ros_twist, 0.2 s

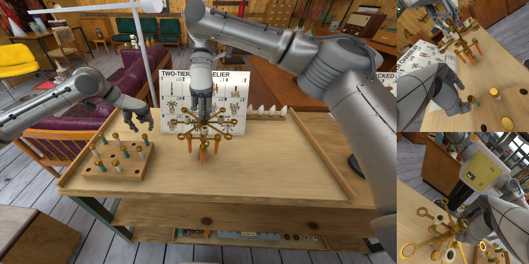R 555 5 1041, 0 1 -100, -100 1 0, 22, tips 15 30 135, 26 68 136, 7 68 136, -11 43 71. L 582 247 937, 0 0 -100, -26 97 0, 21, tips 14 -25 135, 16 -78 136, 7 -47 80, -11 -44 71. Base. Camera 140 7 1334, 74 3 -68, 4 -100 0

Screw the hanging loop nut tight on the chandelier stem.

right_twist: {linear: {x: -0.001, y: -0.002, z: 0.001}, angular: {x: -0.02, y: -0.01, z: 0.04}}
right_gripper: {position: 0.007}
right_thumb: {thumb_x: -0.003, thumb_y: 0.000, thumb_z: -0.007}
right_index: {index_x: -0.002, index_y: -0.001, index_z: -0.004}
right_middle: {middle_x: 0.000, middle_y: 0.001, middle_z: -0.005}
right_ring: {ring_x: 0.000, ring_y: 0.000, ring_z: 0.000}
left_twist: {linear: {x: -0.001, y: -0.002, z: 0.001}, angular: {x: 0.00, y: 0.00, z: 0.00}}
left_gripper: {position: 0.021}
left_thumb: {thumb_x: 0.000, thumb_y: 0.000, thumb_z: 0.000}
left_index: {index_x: 0.000, index_y: 0.000, index_z: 0.000}
left_middle: {middle_x: 0.000, middle_y: 0.000, middle_z: 0.000}
left_ring: {ring_x: 0.000, ring_y: 0.000, ring_z: 0.000}
cmd_vel: {linear: {x: 0.000, y: 0.000}, angular: {z: 0.00}}
